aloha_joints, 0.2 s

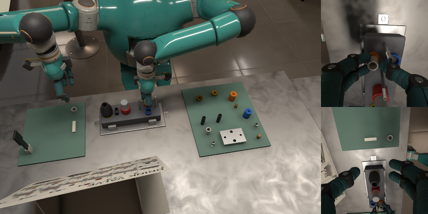R joints 118 87 -56 105 113 -112 -127, 446 -292 205, 0 1 -100, -100 1 0, 48, tips 0 -33 146, 12 32 146, -12 32 147. L joints 137 40 -89 99 -67 79 85, 435 -41 83, -2 -2 -100, 100 0 -2, 13, tips 0 16 145, 12 -14 146, -12 -15 146. Torso joints 379. Base. Camera 979 -81 821, -56 9 -82, 16 99 1
[2.397, 0.693, -1.557, 1.719, -1.161, 1.381, 1.476, 0.10, 0.000, 0.016, 0.145, 0.012, -0.014, 0.146, -0.012, -0.015, 0.146, 2.058, 1.520, -0.985, 1.840, 1.979, -1.951, -2.213, 0.38, 0.000, -0.033, 0.146, 0.012, 0.032, 0.146, -0.012, 0.032, 0.147, 0.379, 0.000, 0.000, 0.000]

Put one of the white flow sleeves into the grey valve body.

[2.412, 0.698, -1.544, 1.709, -1.145, 1.401, 1.469, 0.19, 0.000, 0.021, 0.145, 0.012, -0.020, 0.146, -0.012, -0.020, 0.146, 2.058, 1.520, -0.985, 1.841, 1.979, -1.951, -2.212, 0.38, 0.000, -0.033, 0.146, 0.012, 0.031, 0.146, -0.012, 0.032, 0.147, 0.379, 0.000, 0.000, 0.000]
